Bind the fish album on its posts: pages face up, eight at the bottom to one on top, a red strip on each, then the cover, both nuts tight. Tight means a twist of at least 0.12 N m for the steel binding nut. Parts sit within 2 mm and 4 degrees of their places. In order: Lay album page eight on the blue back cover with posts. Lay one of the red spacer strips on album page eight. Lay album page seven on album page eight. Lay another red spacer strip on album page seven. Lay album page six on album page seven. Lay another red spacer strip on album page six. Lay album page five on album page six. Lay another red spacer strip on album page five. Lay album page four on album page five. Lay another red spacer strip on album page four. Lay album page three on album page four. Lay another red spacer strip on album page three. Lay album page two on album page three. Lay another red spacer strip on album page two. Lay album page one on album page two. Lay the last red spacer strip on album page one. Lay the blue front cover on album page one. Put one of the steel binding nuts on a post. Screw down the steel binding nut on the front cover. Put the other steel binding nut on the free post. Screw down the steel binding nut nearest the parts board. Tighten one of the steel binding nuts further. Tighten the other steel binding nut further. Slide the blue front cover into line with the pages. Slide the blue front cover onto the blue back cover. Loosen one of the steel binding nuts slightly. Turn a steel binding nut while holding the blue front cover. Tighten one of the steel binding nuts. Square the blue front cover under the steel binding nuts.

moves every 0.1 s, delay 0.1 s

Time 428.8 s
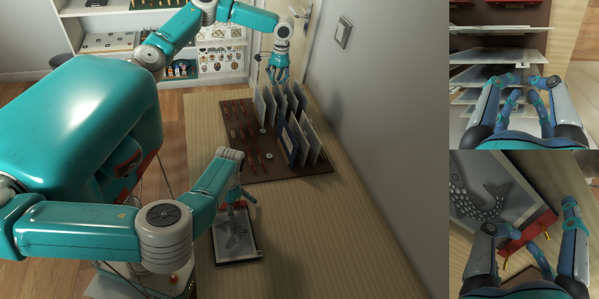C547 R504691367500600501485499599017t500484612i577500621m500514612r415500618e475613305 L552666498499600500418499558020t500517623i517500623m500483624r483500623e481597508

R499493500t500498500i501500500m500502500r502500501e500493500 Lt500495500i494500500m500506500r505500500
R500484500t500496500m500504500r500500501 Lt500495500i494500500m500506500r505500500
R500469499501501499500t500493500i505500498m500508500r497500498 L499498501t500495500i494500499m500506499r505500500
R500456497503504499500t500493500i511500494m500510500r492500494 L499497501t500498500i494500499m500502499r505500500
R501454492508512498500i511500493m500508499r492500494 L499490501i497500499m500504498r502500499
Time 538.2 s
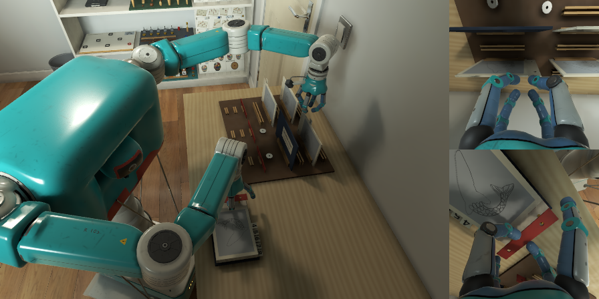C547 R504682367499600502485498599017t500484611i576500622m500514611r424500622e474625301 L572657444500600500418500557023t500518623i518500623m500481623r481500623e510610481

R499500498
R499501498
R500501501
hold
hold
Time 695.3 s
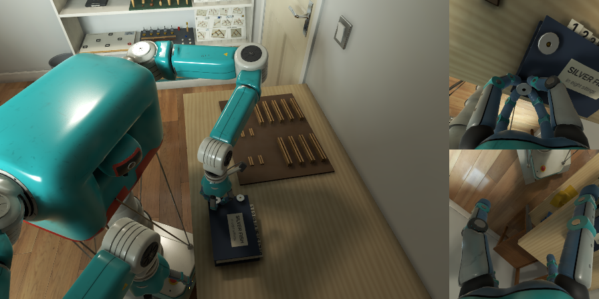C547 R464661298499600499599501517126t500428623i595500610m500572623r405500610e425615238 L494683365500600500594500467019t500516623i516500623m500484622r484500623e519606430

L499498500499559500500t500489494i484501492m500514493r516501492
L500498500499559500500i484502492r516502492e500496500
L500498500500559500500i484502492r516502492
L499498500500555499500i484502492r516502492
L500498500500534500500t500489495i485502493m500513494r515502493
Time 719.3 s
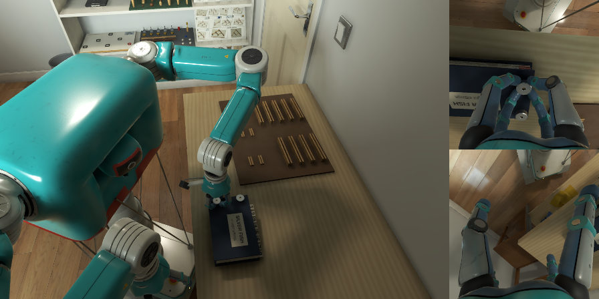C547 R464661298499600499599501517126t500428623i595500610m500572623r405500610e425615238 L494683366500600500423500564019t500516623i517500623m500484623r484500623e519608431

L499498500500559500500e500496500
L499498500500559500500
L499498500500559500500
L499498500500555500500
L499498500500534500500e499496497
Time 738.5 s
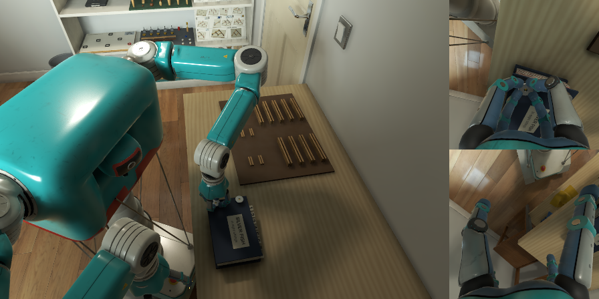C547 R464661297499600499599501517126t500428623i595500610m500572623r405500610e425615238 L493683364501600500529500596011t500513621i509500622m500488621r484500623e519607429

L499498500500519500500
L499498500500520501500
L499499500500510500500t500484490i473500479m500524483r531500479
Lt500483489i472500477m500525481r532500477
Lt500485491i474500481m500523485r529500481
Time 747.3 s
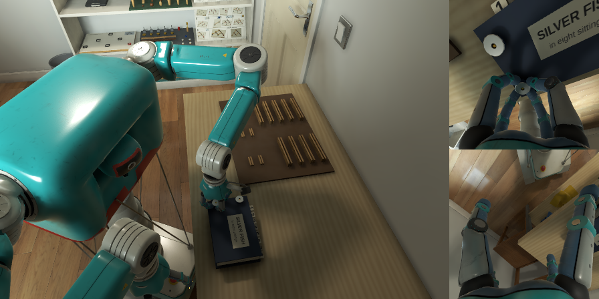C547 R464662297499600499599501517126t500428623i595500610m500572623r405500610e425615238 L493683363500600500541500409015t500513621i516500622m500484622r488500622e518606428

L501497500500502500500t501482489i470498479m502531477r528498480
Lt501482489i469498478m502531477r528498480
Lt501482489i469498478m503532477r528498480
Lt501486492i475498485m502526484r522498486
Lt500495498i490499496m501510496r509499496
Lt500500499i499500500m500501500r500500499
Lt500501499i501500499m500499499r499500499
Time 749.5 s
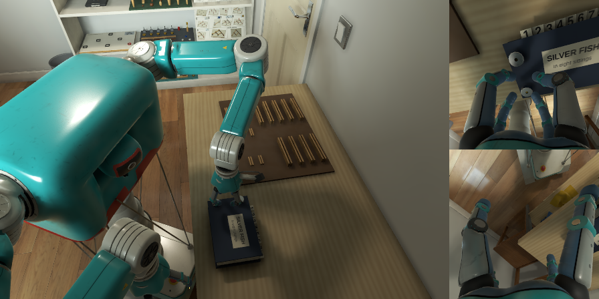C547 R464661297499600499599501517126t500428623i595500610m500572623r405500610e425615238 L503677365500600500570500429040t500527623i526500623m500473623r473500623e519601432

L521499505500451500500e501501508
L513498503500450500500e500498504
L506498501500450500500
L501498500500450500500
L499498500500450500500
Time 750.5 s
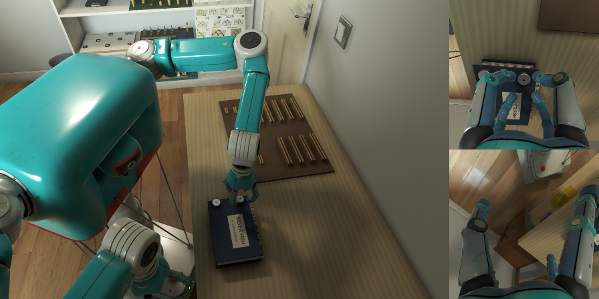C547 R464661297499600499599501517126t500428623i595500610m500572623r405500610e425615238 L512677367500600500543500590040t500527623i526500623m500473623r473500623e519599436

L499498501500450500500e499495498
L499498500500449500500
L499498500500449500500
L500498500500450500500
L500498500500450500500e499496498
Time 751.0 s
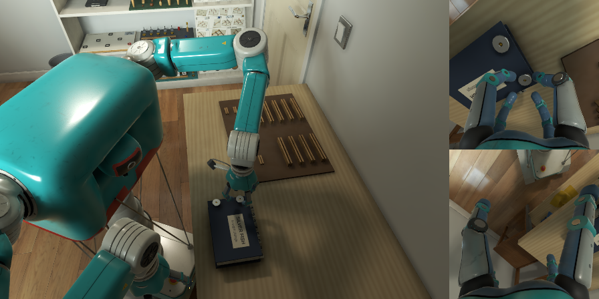C547 R464661297499600499599501517126t500428623i595500610m500572623r405500610e425615238 L512677367501600500451500587040t500527623i526500623m500473623r473500623e518598435

L499498500499449500500
L499498501499449500500
L500498501500450501500e499495499
L500498500500450501500
L499498500500450500500
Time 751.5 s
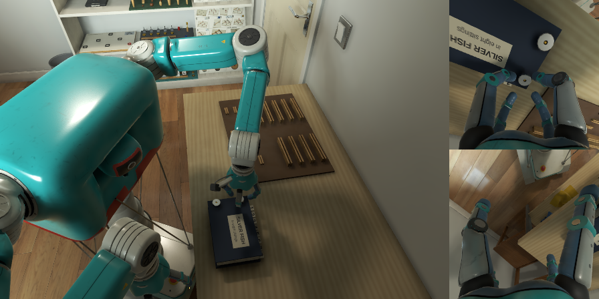C547 R464661298499600499599501517126t500428623i595500610m500572623r405500610e425615238 L512677367500600500400500509040t500527623i526500623m500473623r473500623e518596435

L499498501500451500500
L499499500500454500500
L499503500500468500500
L499507500500482500500e500501498
L500509501e500502497
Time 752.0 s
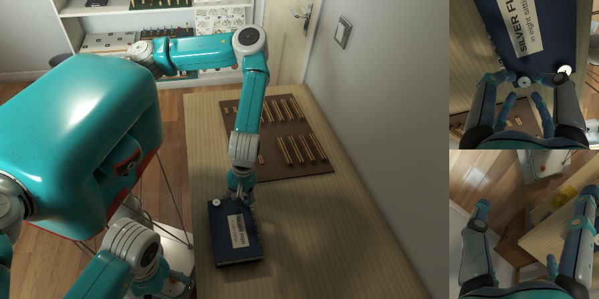C547 R464661297499600499599501517126t500428623i595500610m500572623r405500610e425615238 L512678367500600500422500438040t500527623i526500623m500473623r473500623e518595434

L500509500500498499500t500497500i495500500m500504500r505500500
L499505500t500496500
Li494500500m500504501r506500500
Lt500496500i494500499m500505500r506500499
Lt500496501i494500500m500505500r506500500
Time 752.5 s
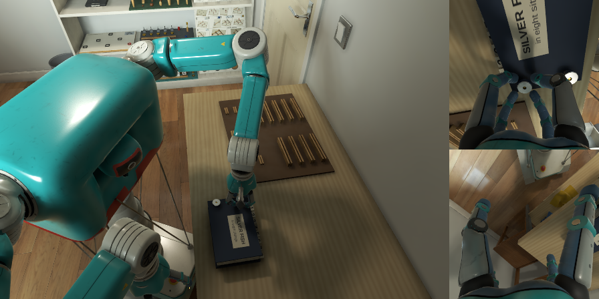C547 R464661297499600499599501517126t500428623i595500610m500572623r405500610e425615238 L512682367501600500424500435033t500523623i521500623m500477623r478500623e518596432

Lt500496501i495500500m500506500r505500500
Lt500495500i495500500m500505500r500500499
Lt500494500i494500500m500505500r499500500
Lt500494499i499500499m500501499r499500499
Lt500495497i491500496m500509496r510500496
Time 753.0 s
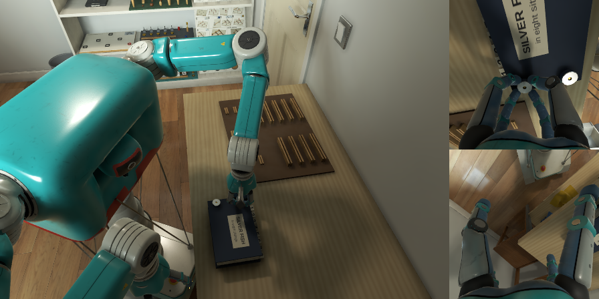C547 R464661297499600499599501517126t500428623i595500610m500572623r405500610e425615238 L512682367501600500424500435022t500517624i516500624m500482624r480500624e518596433

Lt500486491i479500487m500522487r524500487
Lt500478485i469500477m500532477r533500478
Lt500479487i470500479m500530480r531500481
Lt500484491i476500485m500524486r524500486
Lr524500486
L499502500t500488493i477500485m500523486r525500485
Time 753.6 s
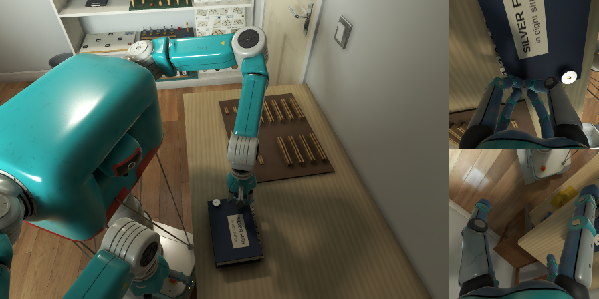C547 R464661297499600499599501517126t500428623i595500610m500572623r405500610e425615238 L512681367501600500424501435011t500511620i512500621m500486621r484500622e518596433

Lt500487492i476500484m500524484r526500484
Lt500486491i475500483m500525483r527500483
Li474500482m500526482r528500482
Lt500485490i474500481
Lt500492494i482500488m500519488r520500488
Lt500504500i499500497m500502497r504500497
Lt500513503i512500501m500490501r492500501
Lt500515504i515500502m500487502r489500502
Lt500516504i514500503m500486503r488500502
Lt500506500i507500501m500493501
Lt500501499m500498500r498500500
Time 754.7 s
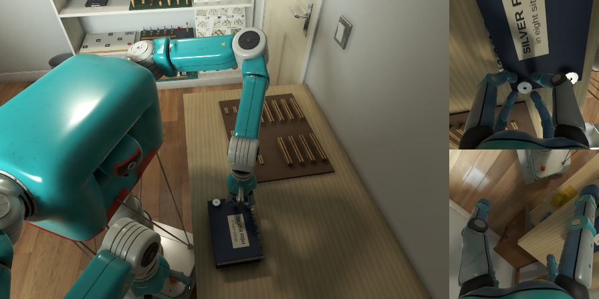C547 R464661297499600499599501517126t500428623i595500610m500572623r405500610e425615238 L512682367501600500424501435039t500527624i525500623m500474623r474500623e518597432

Lt500498500m500501500
hold
Lr501500500
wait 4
L499497501
hold
hold
hold
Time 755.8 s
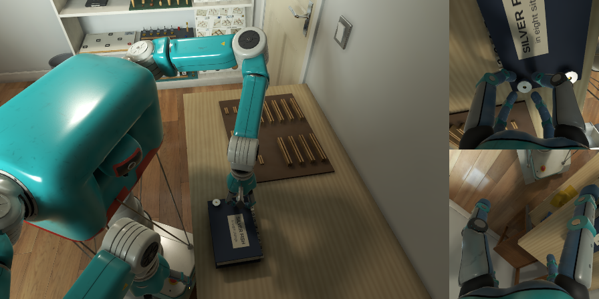C547 R464661297499600499599501517126t500428623i595500610m500572623r405500610e425615238 L512682367501600500424500435038t500526623i526500623m500474623r474500623e518596433

L499499500500500501500
hold
L499500500
hold
Lt500494500i496500500m500505500r505500500
L499498500
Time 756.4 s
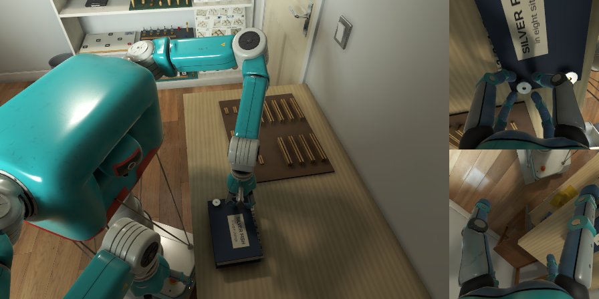C547 R464661297499600499599501517126t500428623i595500610m500572623r405500610e425615238 L512682367500600500424500435038t500526623i526500623m500474623r474500623e518597433

Lt500494500i496500500m500505500r505500500
Lt500494500i495500500m500505500r505500500
Lt500494500m500505500r505500500
Lt500494500i495500500m500505500r505500500
Lt500499499i495500500m500501500r503500500
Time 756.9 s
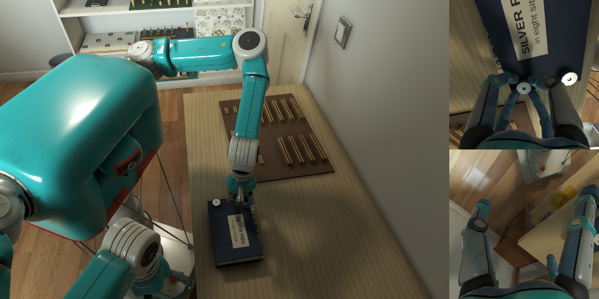C547 R464661297499600499599501517126t500428623i595500610m500572623r405500610e425615238 L512682367500600500424500435023t500517624i520500623m500481623r481500623e518597432

Li495500500r500500499
Li495500500r500500499
Lt500493498i495500498m500509497r508500497
Lt500486494i485500491m500519491r519500491
Lt500483492i480500488m500523488r523500488
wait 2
L499498500500525500500
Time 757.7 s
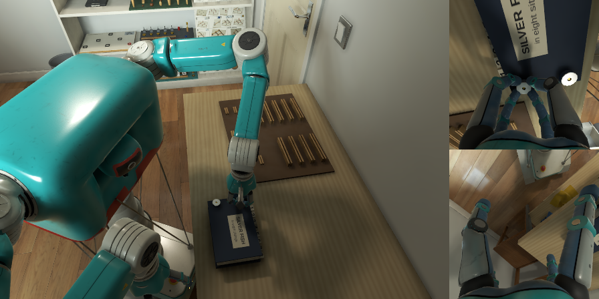C547 R464661297499600499599501517126t500428623i595500610m500572623r405500610e425615238 L512682367500600500424500435019t500515623i515500623m500482623r483500623e518597432

L499498500500546500500r521500489
L500498500500533500500
L500498500
L500498500500502500500t500484491i480500488m500523487r522500488
Lt500482490i478500486m500525485r525500486
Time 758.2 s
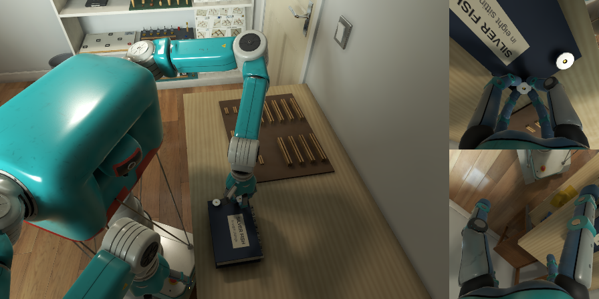C547 R464661297499600499599501517126t500428623i595500610m500572623r405500610e425615238 L511682367500600500403500474019t500515623i515500623m500482623r483500623e518599433

Lt500480488i475500484m499528482r527500483
L500498500499504500500t500479487i474500483m499529481r528500482
L500498500499525500500e500499501
L500498500500543499500m499528482
L500498500500532499500
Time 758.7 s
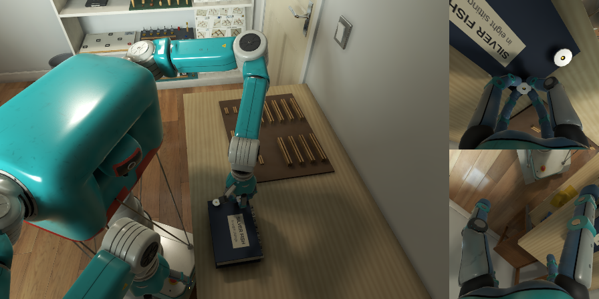C547 R464661298499600499599501517126t500428623i595500610m500572623r405500610e425615238 L511682367499600500400499490018t500514623i515500622m500483623r483500623e518599433

Lt500482489i478500486m499525485r525500485
L500498500500502500500t500480488i476500484m499527483r527500483
Lt500479487i474500482m499528481r528500482
hold
L499498500500504500500i474500483m499528482
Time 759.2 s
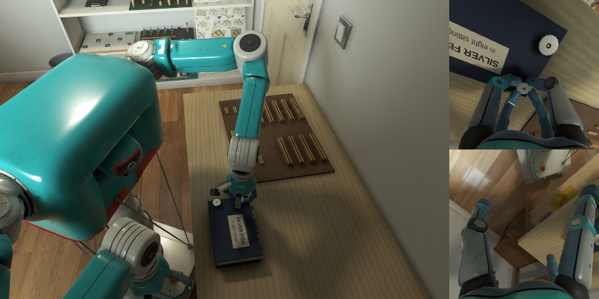C547 R464661297499600499599501517126t500428623i595500610m500572623r405500610e425615238 L511682367500600500402500519018t500514623i515500622m500483623r483500623e518599433

L499498500499525500500
L500498500499543500500t500482489i478500486m499525485r525500485e500501500
L500498500500532500500t500484491i481500489m499522488r522500488
L499498499500511500500t500482490i478500486m499525486r524500486
Lt500480488i475500484m499527483r527500483
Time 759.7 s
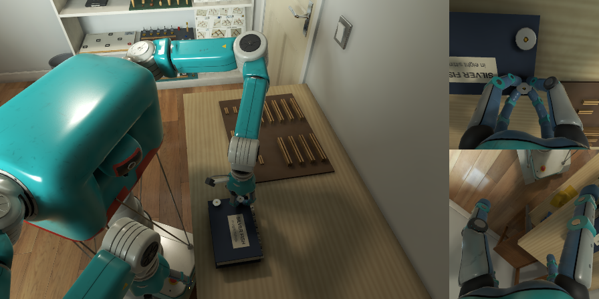C547 R464661298499600499599501517126t500428623i595500610m500572623r405500610e425615238 L511682367500600500419499559019t500515623i515500622m500483623r483500623e519600434

Lt500479487i474500483m499528482r528500482
L500498499500504500500m499528482
L500498499499525500500m499528482
L499498499499543500500m499528482
L499498499499532500500m499528482
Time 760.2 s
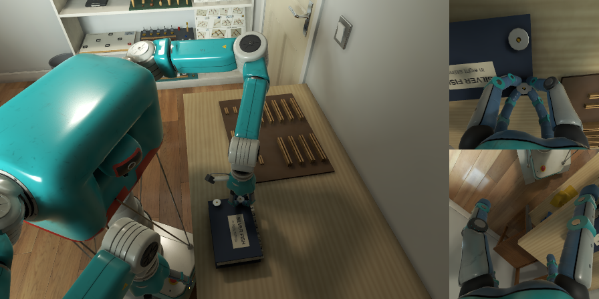C547 R464661297499600499599501517126t500428623i595500610m500572623r405500610e425615238 L512682367499600500431500572018t500515623i515500622m500483623r483500623e519600434

Lm499528482
L499498499500502500500m499528482
Lm499528482
Lm498528482
L499498499500504500500i474501483m498528482e499495497
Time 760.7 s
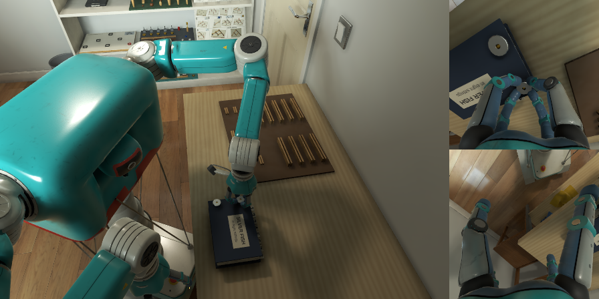C547 R464661298499600499599501517126t500428623i595500610m500572623r405500610e425615238 L512682367499600500454499589018t500514623i515500622m500483623r483500623e519601434

L499498499499524500500i474501483m498528482
L499498499499542500500i474501483m498528482r528501483
L498498499499532500500i474501483m498528482
L498498499500512500500i474501483m498528482
Li474501483m498528482r528501483
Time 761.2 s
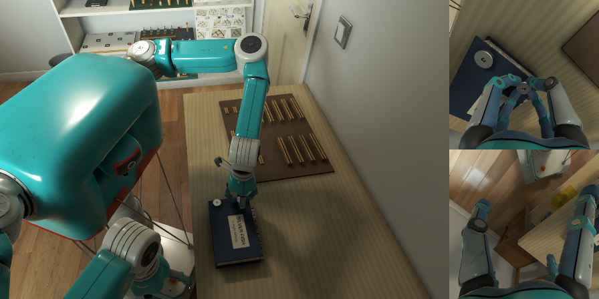C547 R464661298499600499599501517126t500428623i595500610m500572623r405500610e425615238 L512682367500600500495500600018t500515623i515500622m500483623r483500623e519601434

Li474501483m498528482r528501483
L498498499499504500500i474501483m498528482r528501483
L498498499499525500500i474501483m498528482r528501483
L498498499500543500500i474501483m498528482r528501483e501501499
L498498499500532500500m498528482r528501482
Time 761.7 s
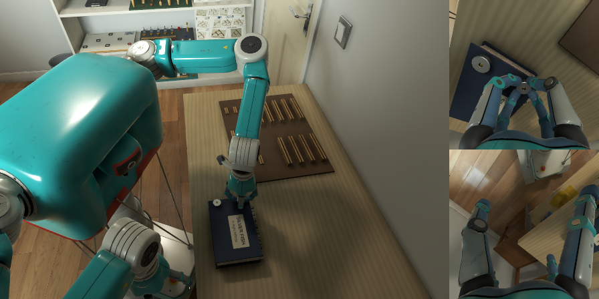C547 R464661298499600499599501517126t500428623i595500610m500572623r405500610e425615238 L512682367500600500513500599018t500514623i515500622m500483623r483500623e519602435

Li474501483m498528482r528501483
L497498499499502501500i474501483m498528482r528501483
Li474501483m498528482r528501483
L497498499500500500500i474501482m498528482r528501482
Li474501482m498528482r528501482
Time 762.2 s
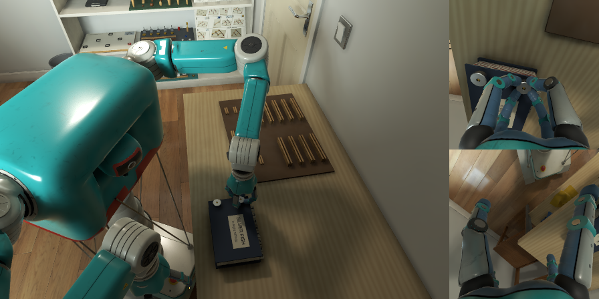C547 R464661298499600499599501517126t500428623i595500610m500572623r405500610e425615238 L512682367500600500541500591018t500515623i515500622m500483623r483500623e519602435

L497498499500504500500i474501483m498528482r528501483
L497498499500525501500i474501483m498528482r528501483
L497498499499543501500i474501483m498528482r528501483e501500499
L497498499499532500500t499479487i474501483m498528482r528501483
L497498499500512500500t499479487i474501483m498528482r528501483
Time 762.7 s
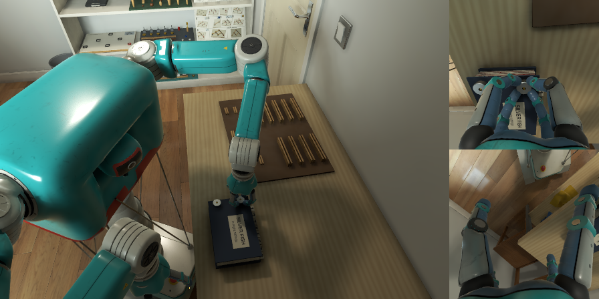C547 R464661298499600499599501517126t500428623i595500610m500572623r405500610e425615238 L512682367500600500569500572018t500515623i515500622m500483623r483500623e519602435

Lt499479487i474501483m498528482r528501483
Lt499479487i474501482m498528482r528501482
L497498499500504501500t499479487i474501482m498528482r528501482
L497498499500525501500t499479487i474501483m497528482r528501483
L497498499499543500500t499479487i474501483m497528482r528501483
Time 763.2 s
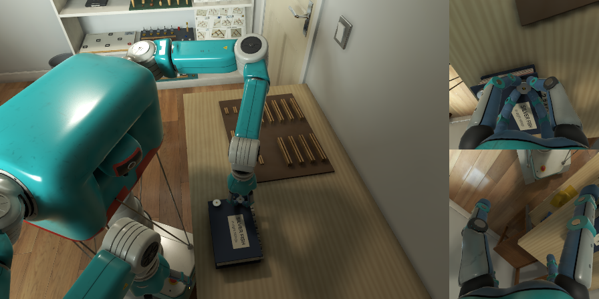C547 R464661298499600499599501517126t500428623i595500610m500572623r405500610e425615238 L512682367500600500578500562018t500514623i515500622m500483623r483500623e519602434

L497498499499532500500t499479487i474501483m497528482r528501483
Lt499479487i474501482m497528482r528501482
Lt499479487i474501482m497528482r528501482
Lt499479487i474501482m497528482r528501482
L497498500500504500500t499479487i474501483m497528482r528501483
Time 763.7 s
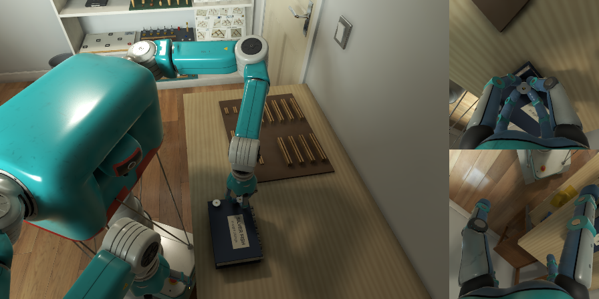C547 R464661298499600499599501517126t500428623i595500610m500572623r405500610e425615238 L512682367500600500597500525018t500514623i515500622m500483623r483500623e519603435

L497498500500525500500t499479487i474501483m497528482r528501483e500500500
L497498500500543500500t499479487i474501482m497528482r528501482
L497498500500532501500t499479487i474501482m497528482r528501482
L498499500500512501500t499479487i474501482m497528482r528501482
Lt499484491i481501489m497521488r521501488
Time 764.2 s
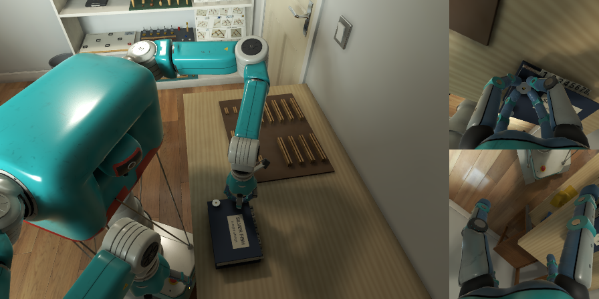C547 R464661297499600499599501517126t500428623i595500610m500572623r405500610e425615238 L512682367500600500598500482018t500514623i515500622m500483623r483500623e519604435

L498498500t499483490i479501487m497523487r523501487
L498498500500504500500t499480488i475501484m497527483r526501484e500495498
L498498500500525500500t499479487i474501482m497528482r528501482
L498498500500543500500t499479487i474501482m497528482r528501482
L498498500500532500500t499479487i474501482m497528482r528501482
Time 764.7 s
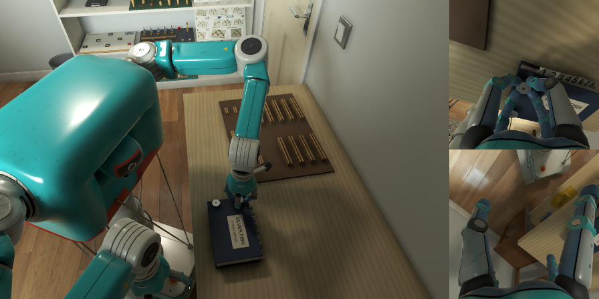C547 R464662298499600499599501517126t500428623i595500610m500572623r405500610e426616238 L512682367500600500594500465018t500514623i515500622m500483623r483500623e519603435

L499498500500512500500t499479487i474501482m497528482r528501482
Lt499479487i474501483m497528482r528501482
Lt499482489i477501486m497525485r524502486
L498498501500504500500t499485492i482501490m497520489r520501489
L498498501500525500500i482501490m497521489r521501489
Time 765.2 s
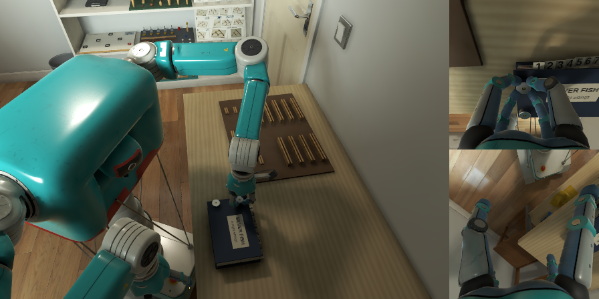C547 R464661297499600499599501517126t500428623i595500610m500572623r405500610e426615238 L512682367499600500580500440018t500514623i515500622m500483623r483500623e519604435

L499499501500543500500t499483491i480502489m497522488r522502488
L499499501500532500500t499481489i477502486m497524486r524502486
L499499501500512500500t499480487i475502483m497527483r527502483
Lt499479487i474502483m497528482r528502482
Lt499479487i474502483m497528482r528502482
